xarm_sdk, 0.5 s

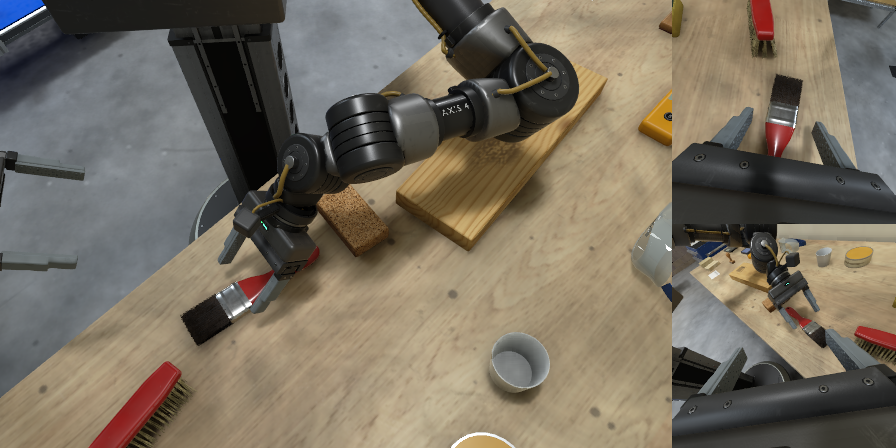R 476 -63 199, -16 84 -52, 99 14 -9, 110. L 498 117 50, 40 -56 -72, -81 -59 0, 83. Camera 800 298 716, -50 -7 -86, -1 100 -7
right.set_servo_cartesian([475.9, -63.1, 199.1, -170.3, -58.0, 89.6])
right.set_gripper_position(850)
left.set_servo_cartesian([498.1, 117.0, 49.5, 179.8, -43.7, -53.9])
left.set_gripper_position(640)

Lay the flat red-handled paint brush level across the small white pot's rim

right.set_servo_cartesian([475.5, -62.8, 199.4, -170.4, -58.0, 89.7])
left.set_servo_cartesian([511.7, 99.4, 20.7, 179.9, -43.9, -54.7])
